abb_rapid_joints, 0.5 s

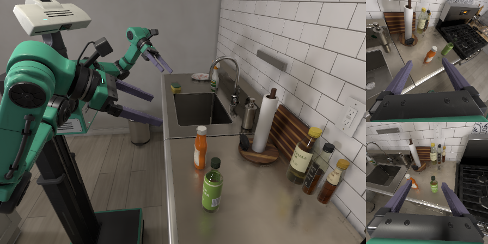R joints -18 71 74 108 -77 91 4, 385 -345 1342, 78 32 -55, 22 -95 -23, 80. L joints 39 61 1 119 -88 84 21, 432 148 1282, 59 -56 -58, -45 -83 34, 80. Torso joints 855. Camera 411 -771 1563, 9 85 -52, 99 -11 1
T_ROB_R: MoveAbsJ [-18.3,71.1,73.6,108.1,-76.7,91.0,3.9], vmax, fine, tool0;
T_ROB_R: g_MoveTo 80.0;
T_ROB_L: MoveAbsJ [39.2,60.9,1.0,119.2,-87.6,83.7,21.3], vmax, fine, tool0;
T_ROB_L: g_MoveTo 80.0;
Set_torso [855.0];

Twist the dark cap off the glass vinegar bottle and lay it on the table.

T_ROB_R: MoveAbsJ [-24.2,48.8,67.1,128.8,-97.8,75.1,22.8], vmax, fine, tool0;
T_ROB_R: g_MoveTo 67.0;
T_ROB_L: MoveAbsJ [43.7,52.6,-15.9,125.4,-102.3,75.8,24.5], vmax, fine, tool0;
